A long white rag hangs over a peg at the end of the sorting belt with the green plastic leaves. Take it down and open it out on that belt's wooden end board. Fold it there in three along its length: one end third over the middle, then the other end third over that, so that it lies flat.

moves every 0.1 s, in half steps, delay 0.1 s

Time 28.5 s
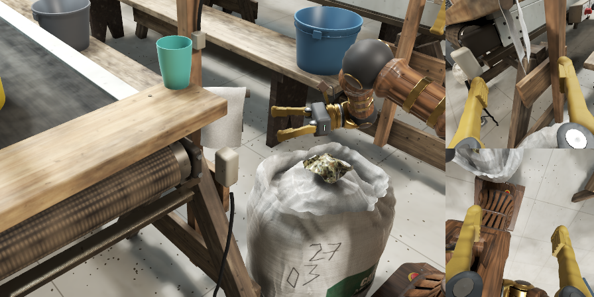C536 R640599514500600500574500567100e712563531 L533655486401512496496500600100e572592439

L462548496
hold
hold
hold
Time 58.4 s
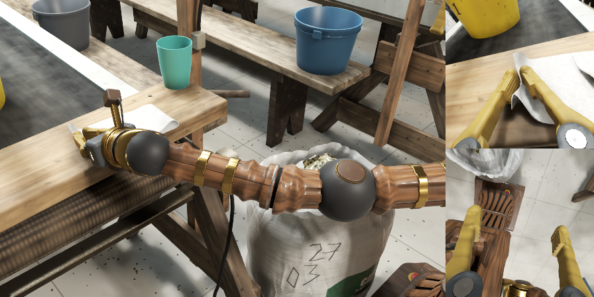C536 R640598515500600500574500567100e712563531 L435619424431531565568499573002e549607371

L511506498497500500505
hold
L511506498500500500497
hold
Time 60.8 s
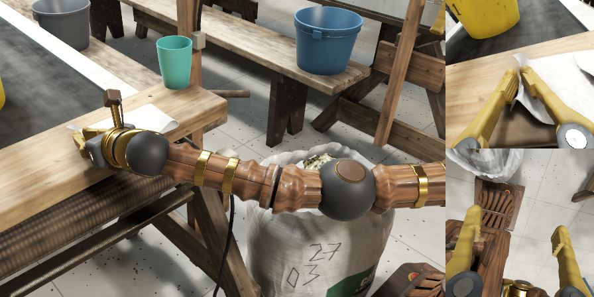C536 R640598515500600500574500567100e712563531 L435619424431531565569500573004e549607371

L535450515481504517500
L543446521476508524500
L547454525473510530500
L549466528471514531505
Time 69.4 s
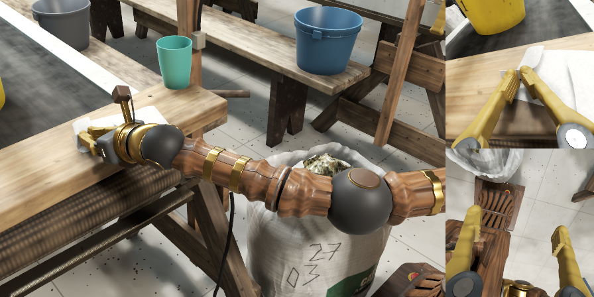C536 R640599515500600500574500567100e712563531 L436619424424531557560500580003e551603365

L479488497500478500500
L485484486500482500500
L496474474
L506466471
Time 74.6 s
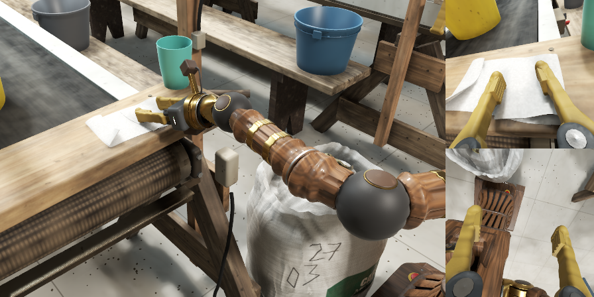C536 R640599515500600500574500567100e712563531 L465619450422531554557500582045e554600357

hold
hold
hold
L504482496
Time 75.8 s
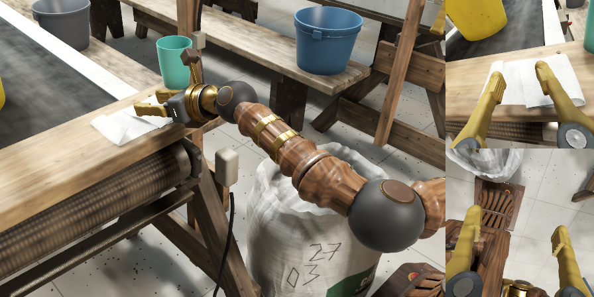C536 R640599515500600500574500567100e712563531 L465610437426533558562500579045e559601346

L491486412499524499500
L498488440499518499500
hold
L505496493
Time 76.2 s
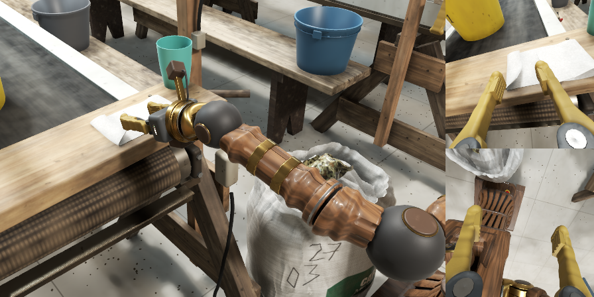C536 R640599515500600500574500567100e712563531 L463608424434534567571500570045e561603341

hold
hold
L479514500503500503511
L456528502504498504500
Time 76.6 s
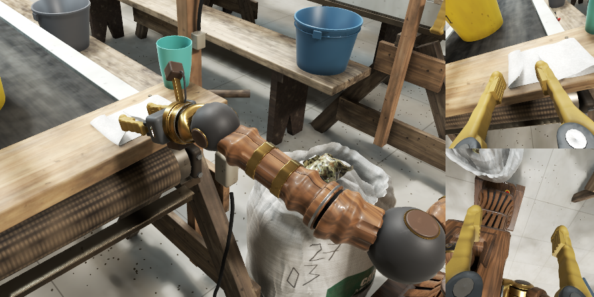C536 R640599515500600500574500567100e712563531 L463608424435535567572500570045e561603341

L447536507505498506500
L458532510
L474526513
L481522514
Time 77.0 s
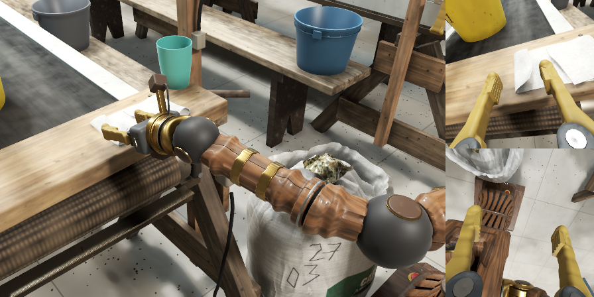C536 R640599515500600500574500567100e712563531 L454614425434531568571500570056e557602348

L486520515
L488518513
L488512505
L489504497
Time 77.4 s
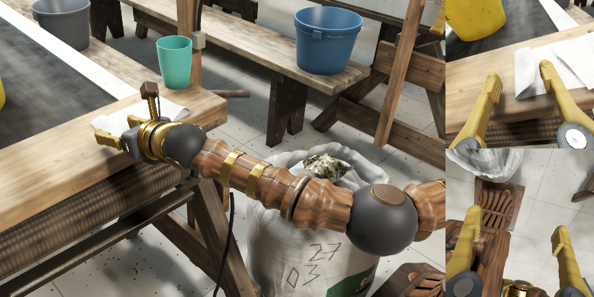C536 R640599515500600500574500567100e712563531 L450618428433531568571500570056e555603352

L489494488
L492488485
L492482485
L492480485
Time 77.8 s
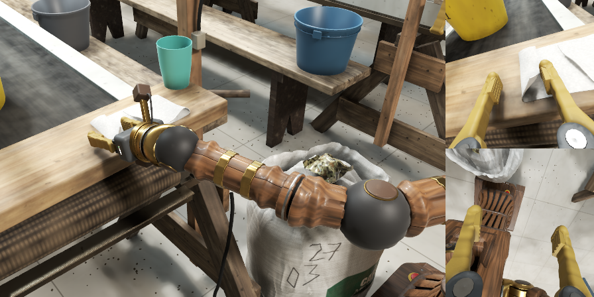C536 R640599515500600500574500567100e712563531 L447618426433531568571500570056e554603354

L492480485
L492480485
L491482484
L492482485
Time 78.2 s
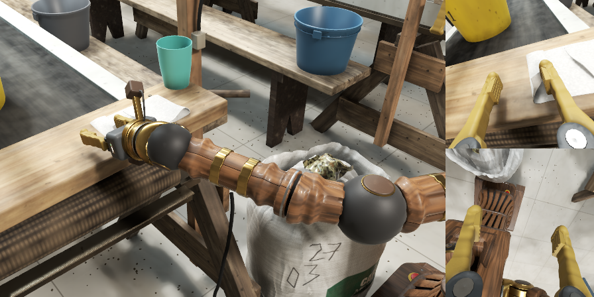C536 R640599515500600500574500567100e712563531 L445615424433531568571500570056e554602357

L496488490
hold
hold
hold
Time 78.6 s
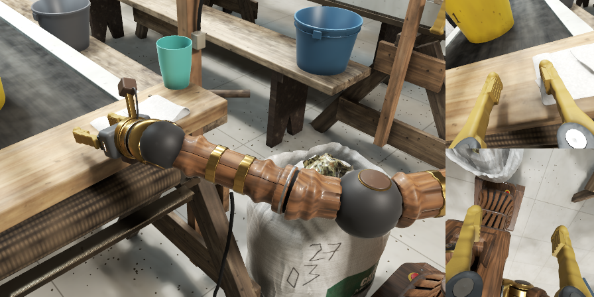C536 R640599515500600500574500567100e712563531 L443613423433531568571500570056e553602358

hold
L500498492
L492498485
L487500482499498501500
L488502484
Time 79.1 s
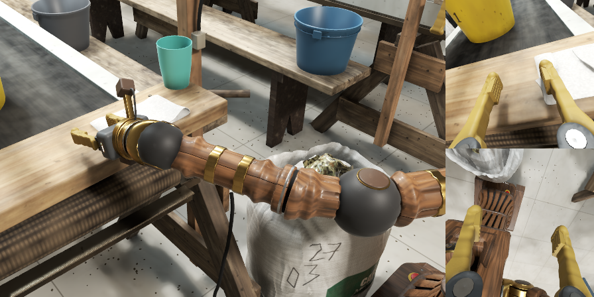C536 R640599515500600500574500567100e712563531 L441613421433531568571500570056e552602360

L490506482500496500500
L491508484500496500500
L492510485500496500500
L495510486
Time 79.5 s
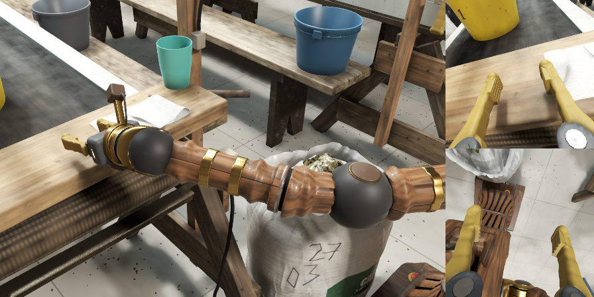C536 R640599515500600500574500567100e712563531 L438615418432531567570500571056e551603365

L501508489
hold
hold
hold
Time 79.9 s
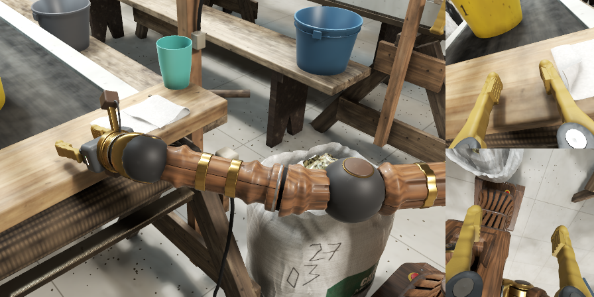C536 R640599515500600500574500567100e712563531 L436616417432531566569500572056e550603367

hold
hold
hold
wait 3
L516474509501496501460
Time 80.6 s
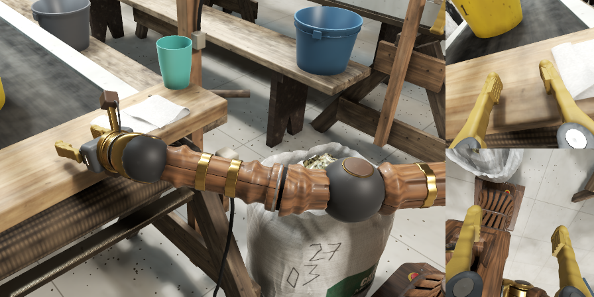C536 R640599515500600500574500567100e712563531 L436616417432531566569500572056e550603367

L519452521501492501460
L529452541500488500460
L542470556500484500463
L550488565500484500500
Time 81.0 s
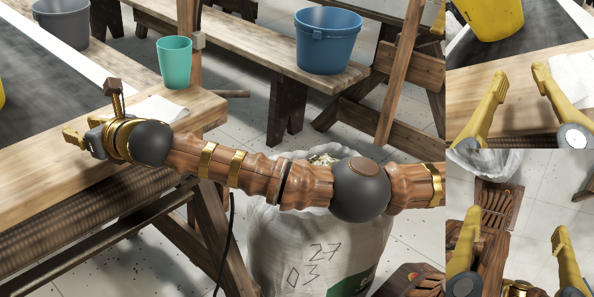C536 R640599515500600500574500567100e712563531 L438610422428531562566500575015e552599362

L553494563501486501500
L550498560500488500500
L548502557500488500500
L545508551499488499500
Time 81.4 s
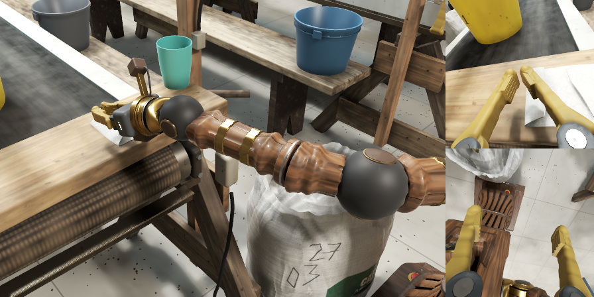C536 R640599515500600500574500567100e712563531 L446610434423531556559501581005e554591360

L543512548500488500500
L532522536500490500500
L521532521
L511540506499498501500
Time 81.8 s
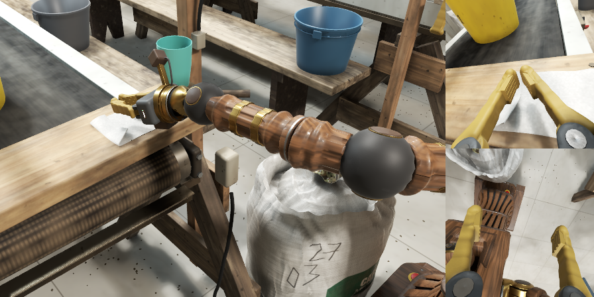C536 R640599515500600500574500567100e712563531 L451612442419531551553501585005e554588362

L507542499
L507530499
L506516497499500501500
hold
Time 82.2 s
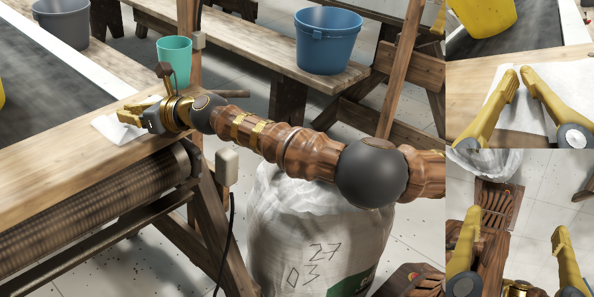C536 R640599515500600500574500567100e712563531 L452619443419530550553502585005e554592361

hold
hold
hold
hold
hold
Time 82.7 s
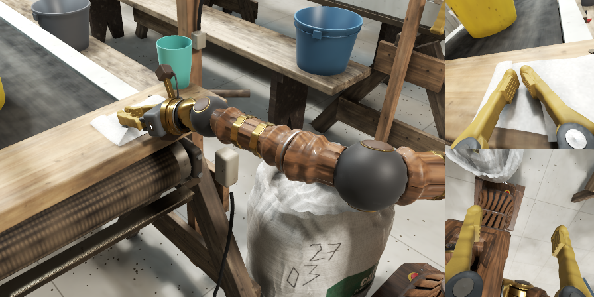C536 R640599515500600500574500567100e712563531 L452619443419530550553503585005e554592361

L503500495
hold
hold
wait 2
L504500499
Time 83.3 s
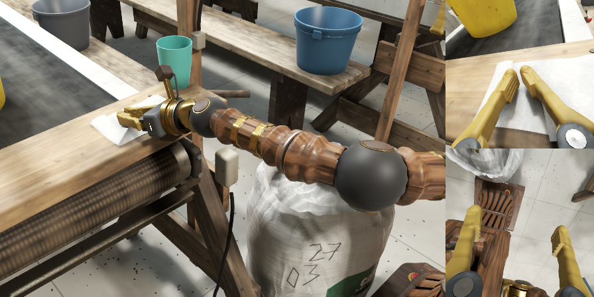C536 R640599515500600500574500567100e712563531 L452619442419530550553503585005e554592361

L504502499
hold
L504502496
hold
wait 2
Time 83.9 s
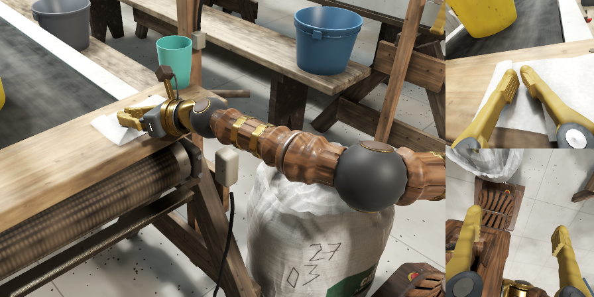C536 R640599515500600500574500567100e712563531 L452619443419530550553503585005e554593361

hold
L504504496
hold
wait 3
L500504492499500499540
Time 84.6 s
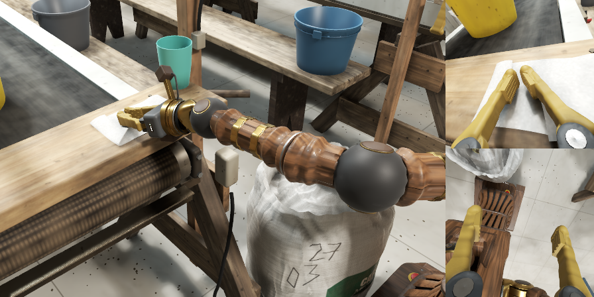C536 R640599515500600500574500567100e712563531 L452619443419530550553502585004e554593361

L490504474499500499540
L480504456499500499540
L473506446499500499540
L476506449499500499540
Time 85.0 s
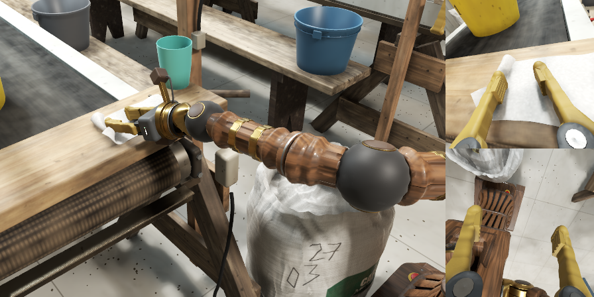C536 R640599515500600500574500567100e712563531 L449619437419530551553502585059e554591360

L485504465497500500540
L494504478497498500527
hold
hold
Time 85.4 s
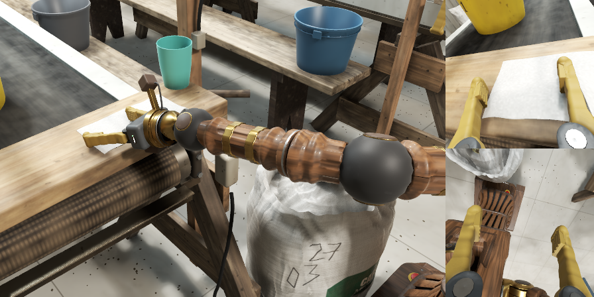C536 R640599515500600500574500567100e712563531 L446619433419531550553502585100e554589361

hold
L510484494
L512472492500502500500e500458543
L510470494500506500500e507430571
L508472485500508500500e511408600
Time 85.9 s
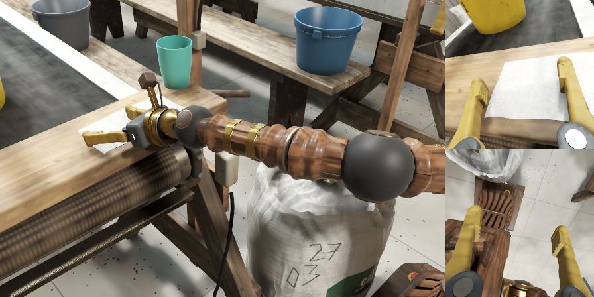C536 R640599515500600500574500567100e712563531 L446617433420531551554502584100e556583363

L506470476499510499500e513420601
L506470471499510499500e508450587
L507474469497518497500e499482574
L505478463497528494500
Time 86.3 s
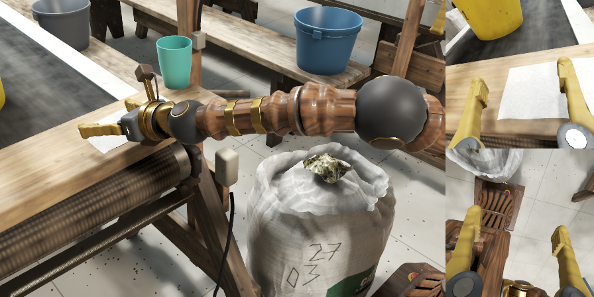C536 R640599515500600500574500567100e712563531 L446612430423531556560501580100e559571372

L508482466497530494500
L508490476497520494500
L509496489
hold
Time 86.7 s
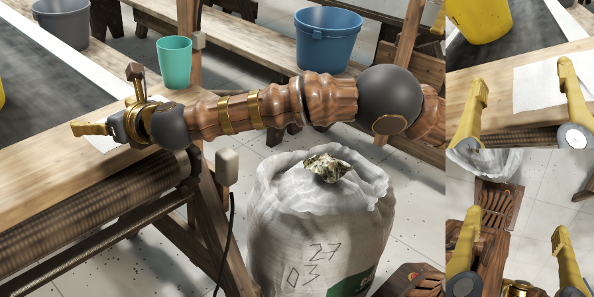C536 R640599515500600500574500567100e712563531 L446609425434534567571500570100e558572376

hold
hold
L487520504504502504460
L472540511505506506460
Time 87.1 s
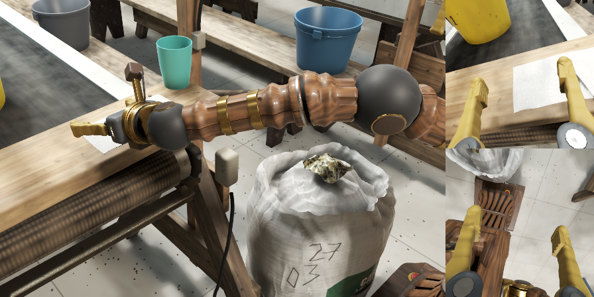C536 R640599515500600500574500567100e712563531 L446609425434534567571500570100e557573376

L471556510505504506460
L486552505503502503460
L501530501503500503467
hold
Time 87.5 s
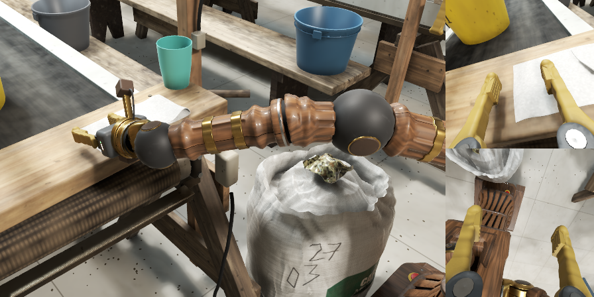C536 R640599515500600500574500567100e712563531 L441618427435531570573500568043e552585379

hold
hold
hold
L509498495
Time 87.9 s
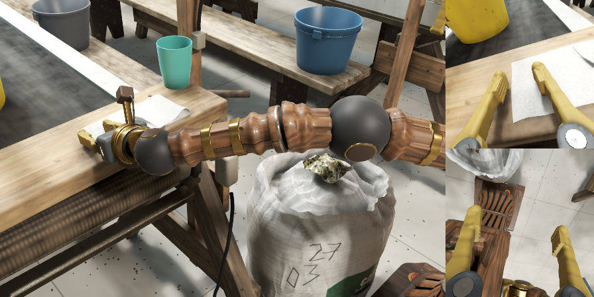C536 R640599515500600500574500567100e712563531 L441619428435530570573500568036e552585379

hold
hold
L510500496
L510502496
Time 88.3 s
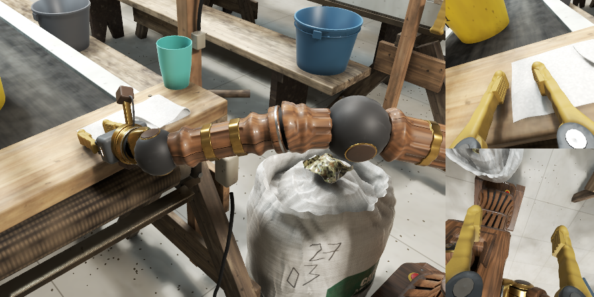C536 R640599515500600500574500567100e712563531 L441619428435530570573500568036e552585379

L510504496
L509506495
hold
hold
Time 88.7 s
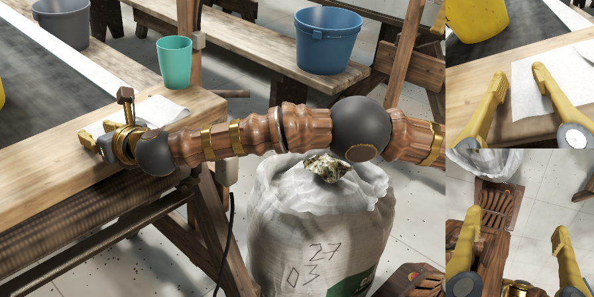C536 R640599515500600500574500567100e712563531 L441619428435530570573500568036e552585379

hold
hold
L510506496497500500470
hold
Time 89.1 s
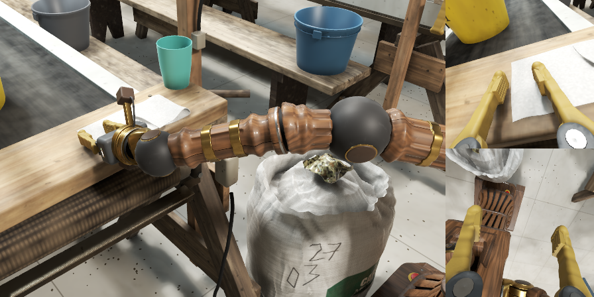C536 R640599515500600500574500567100e712563531 L441619428435529570573500568036e552585379

hold
hold
hold
hold
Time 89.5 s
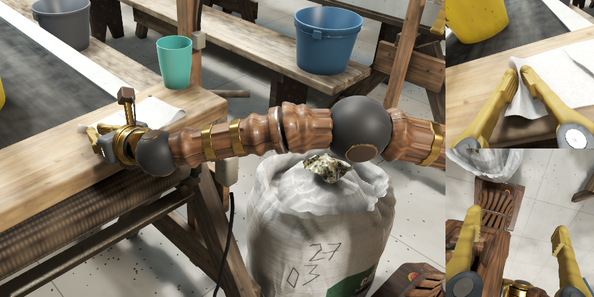C536 R640599515500600500574500567100e712563531 L441619428435530570573500568004e552585379

L506506495
hold
hold
hold
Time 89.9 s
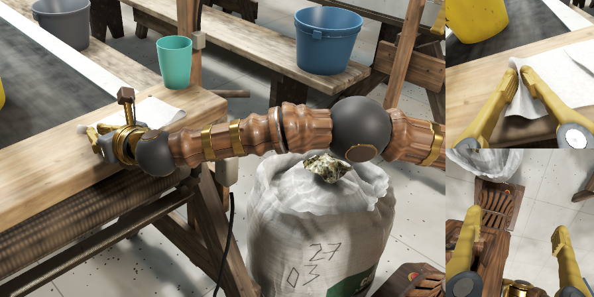C536 R640599515500600500574500567100e712563531 L441619428435530570573500568004e552585379

L517480504493498504500
L523460511485498510500
L534446523478498520500
L541446528473498527497
